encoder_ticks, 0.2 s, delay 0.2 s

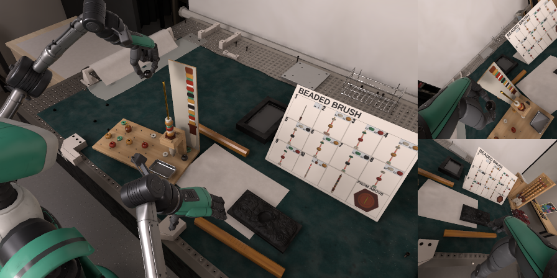R joints 97 92 -43 140 -94 103 -114, 381 -312 1033, 0 0 -100, 92 -38 0, 96, tips 15 -12 123, 21 106 124, 4 106 125, -13 107 122, -28 104 102. L joints 128 20 -65 74 75 -103 44, 570 49 1195, 0 0 -100, -99 12 0, 12, tips 15 -28 124, 15 -64 125, 7 -45 63, -10 -42 56, -22 -41 51. Torso joints 153. Base. Camera 116 -598 1706, 52 47 -72, 66 -75 -1
3150,3091,1562,3645,973,3214,755,96,15,-12,123,21,106,124,4,106,125,-13,107,122,-28,104,102,3508,2279,1310,2892,2905,876,2548,12,15,-28,124,15,-64,125,7,-45,63,-10,-42,56,-22,-41,51,153,0,0,2048

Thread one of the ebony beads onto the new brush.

3150,3091,1562,3645,974,3214,755,96,15,-12,123,21,106,124,4,106,125,-13,107,122,-28,104,102,3505,2203,1294,2809,2876,910,2540,0,16,-39,121,17,-54,122,7,-45,63,-10,-42,56,-21,-41,51,153,0,0,2048
